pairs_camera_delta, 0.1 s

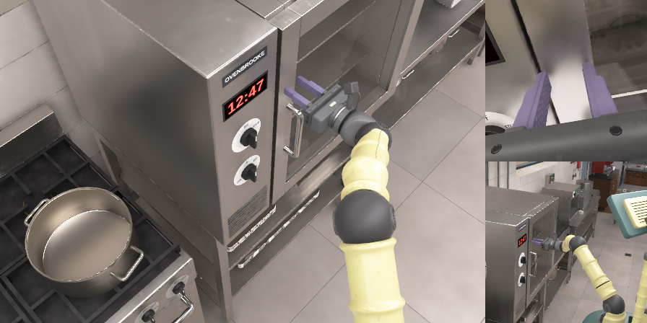R 123 -174 1222, -71 -57 41, 70 -59 39, 35. Camera 1447, -2 -57 -82

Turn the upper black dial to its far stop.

position x=+7 y=+21 z=-7
